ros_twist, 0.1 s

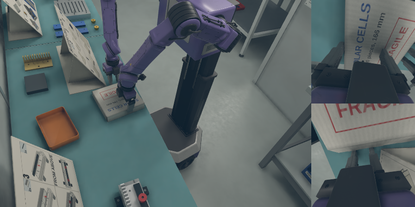R 426 -88 867, 0 7 -100, 100 -4 0, 31. L 457 91 900, -1 -17 -99, -4 -99 17, 94. Base. Camera 848 800 1820, -42 -51 -75, -83 54 10

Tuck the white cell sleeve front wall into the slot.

right_twist: {linear: {x: 0.003, y: -0.006, z: -0.004}, angular: {x: 0.00, y: 0.00, z: 0.00}}
right_gripper: {position: 0.031}
left_twist: {linear: {x: 0.000, y: 0.000, z: 0.000}, angular: {x: 0.00, y: 0.00, z: 0.00}}
left_gripper: {position: 0.094}
cmd_vel: {linear: {x: 0.000, y: 0.000}, angular: {z: 0.00}}
